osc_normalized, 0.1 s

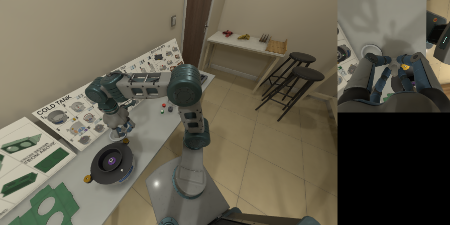R 390 210 166, 0 0 -100, -89 46 0, 26, tips 0 -22 157, 24 0 157, 0 23 158, -22 0 157. Base. Camera 9 130 677, 58 -28 -77, -43 -90 0

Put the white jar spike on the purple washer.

[-0.064, 0.051, 0.019, -0.009, -0.008, 0.288, 0.86, 0.000, 0.000, 0.000, 0.000, 0.000, 0.000, 0.000, 0.000, 0.000, 0.000, 0.000, 0.000, 0.000, 0.000, 0.000]
